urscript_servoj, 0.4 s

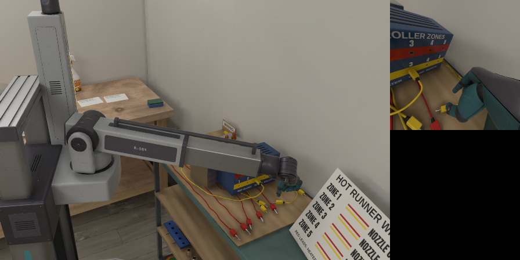R joints 15 82 242 38 -73 -61, 787 -64 913, -14 15 -98, 75 66 -1, 11, tips 15 26 122, 15 68 123, 7 36 86, -9 31 79, -18 32 70. Torso joints 704. Base. Camera 249 -1257 1884, 13 87 -48, 99 -14 1
servoj([0.2531, 1.4364, 0.242, 0.6628, -1.2683, -1.0574])
rq_move(225)
set_thumb([0.015, 0.026, 0.122])
set_index([0.015, 0.068, 0.123])
set_middle([0.007, 0.036, 0.086])
set_ring([-0.009, 0.031, 0.079])
set_little([-0.018, 0.032, 0.070])
set_torso([0.704])
set_base([0.000, 0.000, 0.0000])

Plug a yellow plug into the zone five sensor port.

servoj([0.2564, 1.4340, 0.257, 0.6820, -1.3409, -1.1432])
rq_move(227)
set_middle([0.007, 0.036, 0.087])
set_ring([-0.009, 0.031, 0.077])
set_little([-0.018, 0.032, 0.071])
set_base([0.000, 0.000, 0.0001])
